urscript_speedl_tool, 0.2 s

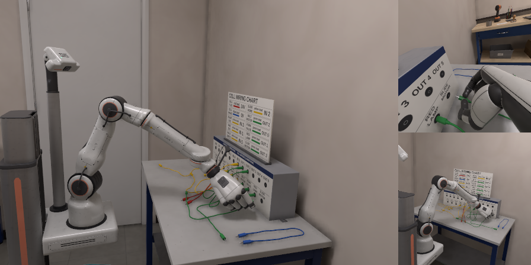R 236 528 1125, 64 72 27, 30 9 -95, 0, tips 23 52 155, 26 77 157, 9 64 88, -15 62 79, -32 60 72. Base. Camera 573, 1 20 98, 100 -4 0

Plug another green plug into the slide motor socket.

speedl(in_tool([0.000, -0.007, 0.001, 0.00, 0.00, 0.00]), a=5)
rq_move(255)
set_thumb([0.000, 0.000, 0.000])
set_index([0.000, 0.000, 0.000])
set_middle([0.000, 0.000, 0.000])
set_ring([-0.003, -0.003, 0.011])
set_little([0.000, 0.000, 0.000])
set_base([0.000, 0.000, 0.00])
